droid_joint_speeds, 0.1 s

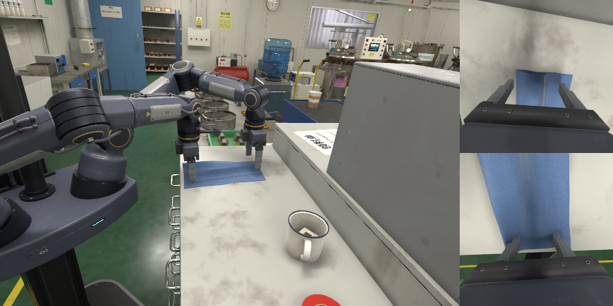R joints -51 81 45 53 -54 80 44, 276 344 15, 3 4 -100, 73 -68 0, 67. L joints 85 45 82 86 -67 84 -133, 404 527 41, 4 4 -100, 75 -66 0, 94. Torso joints 577. Camera 790 -213 456, -50 75 -43, 82 57 6

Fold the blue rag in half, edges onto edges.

[0.00, 0.00, 0.00, 0.00, 0.00, 0.00, 0.00, 0.38, -0.03, 0.08, -0.10, 0.05, -0.07, -0.10, 0.04, 0.44, 0.000]
